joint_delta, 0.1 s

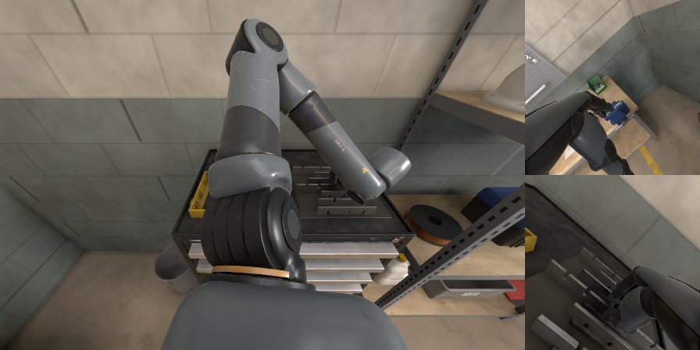R joints 151 88 62 136 122 79 40, -153 -557 30, 2 -17 -98, 14 -97 17, 0, tips 16 40 123, 24 55 125, 6 54 124, -13 40 61. L joints 114 44 -57 81 -99 103 -120, 498 -41 337, 0 0 -100, -100 0 0, 96, tips 17 13 122, 29 -106 123, 6 -107 125, -18 -107 121. Torso joints 634. Head -85 39. Camera 58 -86 436, 7 -77 -63, -100 -9 0

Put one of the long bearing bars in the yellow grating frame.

R487482489506476506515500t506534482i498479490m500484490r500500498 L499501500501500499500500
